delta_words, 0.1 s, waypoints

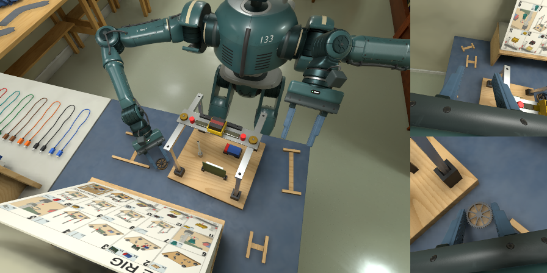R -221 777 357, 36 77 -53, -83 0 -56, 43. L 190 458 265, -30 63 -71, -92 1 40, 49. Base. Camera 805, -5 86 51, 100 6 0

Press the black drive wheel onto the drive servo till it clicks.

R right 0 tipaway 0 close 28 L right 0 tipaway 0 B500500500
